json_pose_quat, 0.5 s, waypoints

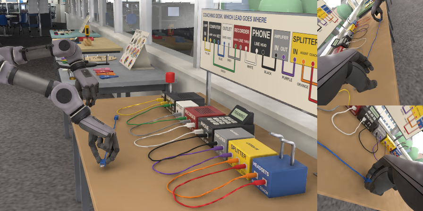R 638 -239 828, 2 -17 -98, 99 11 0, 10, tips 15 34 124, 22 60 125, 5 59 125, -12 43 55, -28 40 51. L 496 202 887, -4 6 -100, -74 67 7, 29, tips 15 -25 125, 22 -69 125, 5 -69 125, -11 -40 66, -27 -38 60. Base. Camera 827 -1345 1291, -2 97 -26, 100 2 0
{"right": {"position": [0.638, -0.239, 0.828], "rotation": [0.066, 0.665, 0.742, -0.058], "gripper": 0.010, "thumb": [0.015, 0.034, 0.124], "index": [0.022, 0.060, 0.125], "middle": [0.005, 0.059, 0.125], "ring": [-0.012, 0.043, 0.055], "little": [-0.028, 0.040, 0.051]}, "left": {"position": [0.496, 0.202, 0.887], "rotation": [0.006, 0.407, -0.913, -0.036], "gripper": 0.029, "thumb": [0.015, -0.025, 0.125], "index": [0.022, -0.069, 0.125], "middle": [0.005, -0.069, 0.125], "ring": [-0.011, -0.040, 0.066], "little": [-0.027, -0.038, 0.060]}, "base": [0.000, 0.000, 0.000]}

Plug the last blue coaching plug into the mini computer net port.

{"right": {"position": [0.638, -0.239, 0.827], "gripper": 0.000, "thumb": [0.018, 0.057, 0.115], "index": [0.021, 0.048, 0.120], "middle": [0.005, 0.048, 0.119], "ring": [-0.012, 0.044, 0.055], "little": [-0.027, 0.039, 0.051]}, "left": {"position": [0.533, 0.234, 0.883], "rotation": [0.014, 0.560, -0.825, -0.078], "middle": [0.005, -0.068, 0.125], "little": [-0.027, -0.038, 0.059]}}
